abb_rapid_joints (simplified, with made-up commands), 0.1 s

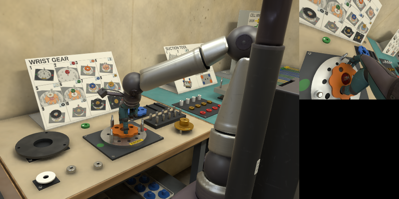R joints 64 12 88 116 -55 52 85, 471 46 894, 0 1 -100, 85 -53 0, 70, tips 14 3 124, 23 89 125, 6 88 125, -10 43 56, -22 42 51. Torso joints 499. Base. Camera -242 604 1338, 68 -65 -34, -68 -73 5
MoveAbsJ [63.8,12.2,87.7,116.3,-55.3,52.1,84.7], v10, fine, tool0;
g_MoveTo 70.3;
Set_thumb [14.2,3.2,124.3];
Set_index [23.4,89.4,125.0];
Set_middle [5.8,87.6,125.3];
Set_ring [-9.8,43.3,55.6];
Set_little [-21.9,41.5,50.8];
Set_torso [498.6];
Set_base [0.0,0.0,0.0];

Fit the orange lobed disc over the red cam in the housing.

MoveAbsJ [62.1,12.5,86.1,116.5,-56.3,52.1,85.1], v80, fine, tool0;
g_MoveTo 55.2;
Set_thumb [15.3,29.1,122.3];
Set_index [21.3,74.4,124.3];
Set_middle [6.1,77.0,123.8];
Set_ring [-9.9,43.6,55.4];
Set_little [-21.4,41.1,51.6];
Set_base [-0.1,0.0,0.0];
